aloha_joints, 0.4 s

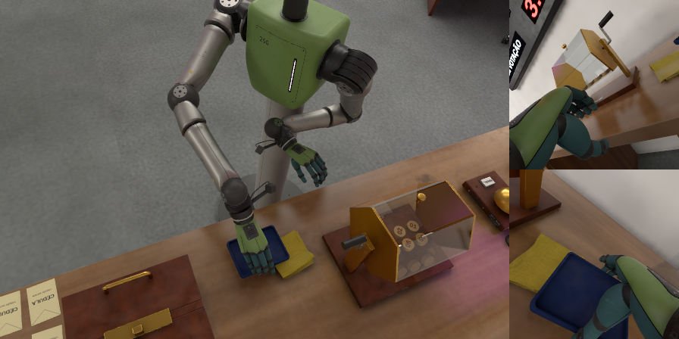R joints 74 -9 -93 58 76 -41 10, 539 264 53, -6 9 -99, 48 88 5, 96, tips 16 -22 118, 22 126 113, 3 110 123, -13 110 120, -28 104 102. L joints -32 0 -35 128 -97 -108 82, 223 257 45, 12 63 -76, -16 -75 -64, 54, tips 15 -12 124, 21 -81 125, 4 -81 125, -13 -82 122, -28 -84 110. Camera 928 447 1094, -49 -29 -82, -59 81 6
[-0.554, 0.008, -0.613, 2.239, -1.701, -1.883, 1.429, 0.57, 0.015, -0.012, 0.124, 0.021, -0.081, 0.125, 0.004, -0.081, 0.125, -0.013, -0.082, 0.122, -0.028, -0.084, 0.110, 1.290, -0.159, -1.626, 1.020, 1.323, -0.715, 0.171, 1.00, 0.016, -0.022, 0.118, 0.022, 0.126, 0.113, 0.003, 0.110, 0.123, -0.013, 0.110, 0.120, -0.028, 0.104, 0.102]

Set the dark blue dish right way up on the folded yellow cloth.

[-0.554, 0.008, -0.613, 2.239, -1.700, -1.883, 1.429, 0.57, 0.015, -0.012, 0.124, 0.021, -0.081, 0.125, 0.004, -0.082, 0.125, -0.013, -0.082, 0.122, -0.028, -0.084, 0.110, 1.252, -0.234, -1.606, 1.025, 1.234, -0.733, 0.215, 1.00, 0.015, -0.017, 0.120, 0.022, 0.126, 0.113, 0.004, 0.106, 0.123, -0.013, 0.106, 0.120, -0.028, 0.104, 0.102]
